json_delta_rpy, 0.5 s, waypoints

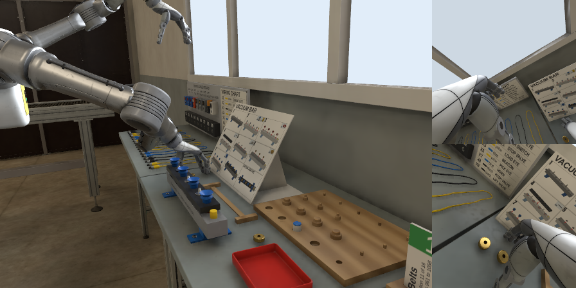R 635 -164 0, 0 0 -100, 100 -2 0, 104, tips 9 -10 133, 25 112 135, 6 112 135, -11 113 131. L 674 -29 506, 0 0 -100, -100 0 0, 104, tips 9 10 133, 25 -112 135, 6 -113 135, -11 -113 131. Camera 85 -1242 415, 51 82 -24, 84 -54 -5

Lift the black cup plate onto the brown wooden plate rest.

{"right": {"position": {"x": 1.1, "y": 0.6, "z": 33.4}, "grip": 0.80, "thumb": {"thumb_x": 2.4, "thumb_y": 12.7, "thumb_z": 0.6}, "index": {"index_x": -0.1, "index_y": -12.4, "index_z": 0.7}, "middle": {"middle_x": 0.4, "middle_y": -11.8, "middle_z": 0.0}, "ring": {"ring_x": 0.0, "ring_y": -13.3, "ring_z": 0.0}}, "left": {"position": {"x": 0.3, "y": 0.1, "z": -0.1}}}
